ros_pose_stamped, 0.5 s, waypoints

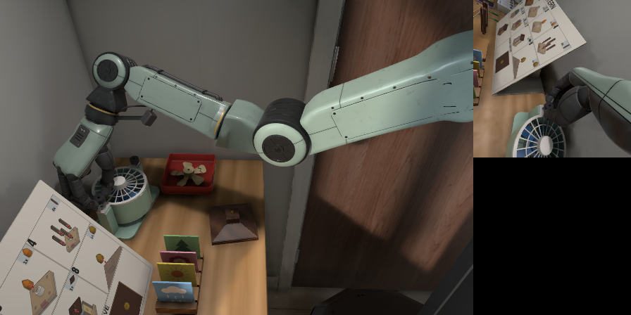R 783 -88 883, 0 0 -100, 62 79 0, 14, tips 19 39 149, 30 74 150, 9 70 150, -13 50 72. Base. Camera 466 412 1426, 3 -76 -65, -100 -4 0
pose: {position: {x: 0.7826, y: -0.0881, z: 0.8829}, orientation: {x: 0.327, y: 0.945, z: -0.001, w: 0.002}}
gripper: {position: 0.0142}
thumb: {thumb_x: 0.0193, thumb_y: 0.0391, thumb_z: 0.1486}
index: {index_x: 0.0304, index_y: 0.0745, index_z: 0.1505}
middle: {middle_x: 0.0085, middle_y: 0.0704, middle_z: 0.1496}
ring: {ring_x: -0.0133, ring_y: 0.0495, ring_z: 0.0724}
base: {forward: 0.0000, left: 0.0000, turn_left: 0.000}

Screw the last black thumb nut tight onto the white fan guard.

pose: {position: {x: 0.7816, y: -0.0866, z: 0.8784}, orientation: {x: 0.327, y: 0.945, z: 0.014, w: -0.011}}
gripper: {position: 0.0000}
thumb: {thumb_x: 0.0194, thumb_y: 0.0438, thumb_z: 0.1470}
index: {index_x: 0.0299, index_y: 0.0714, index_z: 0.1497}
middle: {middle_x: 0.0084, middle_y: 0.0688, middle_z: 0.1496}
ring: {ring_x: -0.0133, ring_y: 0.0495, ring_z: 0.0723}
